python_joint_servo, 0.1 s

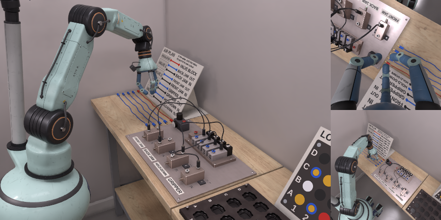R joints -23 22 86 -19 76 -48, 462 127 188, -7 -31 -95, 20 93 -31, 22, tips 0 -19 147, 16 10 146, -17 10 146. Torso joints 255. Camera -279 -1015 755, 53 73 -44, 81 -59 -2
arm.servo_j([-0.405, 0.387, 1.496, -0.329, 1.320, -0.834])
arm.gripper.move(0.022)
arm.move_thumb(0.000, -0.019, 0.147)
arm.move_index(0.016, 0.010, 0.146)
arm.move_middle(-0.017, 0.010, 0.146)
torso.move(0.255)

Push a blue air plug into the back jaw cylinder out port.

arm.servo_j([-0.446, 0.449, 1.528, -0.359, 1.258, -0.792])
arm.move_thumb(0.000, -0.019, 0.146)
arm.move_index(0.017, 0.010, 0.146)
arm.move_middle(-0.017, 0.010, 0.147)
